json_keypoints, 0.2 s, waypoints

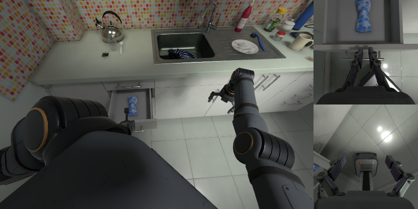R 620 22 837, 0 0 -100, 0 -100 0, 106. L 246 394 708, 37 43 -82, 72 -69 -4, 15. Camera 106 48 1422, 42 36 -83, 66 -76 0
{"right": {"points": [620.7, 22.2, 957.3, 620.3, 85.0, 837.2, 620.3, -41.0, 837.5]}, "left": {"points": [201.4, 342.3, 806.9, 258.8, 382.1, 707.7, 233.5, 406.4, 709.0]}}

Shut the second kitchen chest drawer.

{"right": {"points": [621.3, 22.8, 957.0, 621.2, 85.7, 837.0, 621.2, -40.3, 837.1]}, "left": {"points": [183.8, 346.2, 759.1, 241.7, 387.8, 661.1, 216.4, 411.3, 662.2]}}
